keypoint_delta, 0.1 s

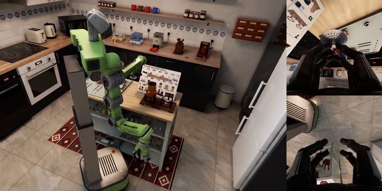R 45 1038 726, -6 100 -8, 78 0 -62, 31, tips 18 -24 147, 18 23 146, -18 24 147, -18 -24 146. L -58 889 1633, -33 83 45, -78 3 -62, 7, tips 19 10 146, 18 -13 146, -18 -5 145, -18 5 145. Base. Camera 1109, 3 58 82, 100 -6 0

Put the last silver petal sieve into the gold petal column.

R500500500504500498497500503t500500500i500499500m500500500r500500500 L544476463515499515507499503t500486493i500519491m500517491r500483491 B500500500
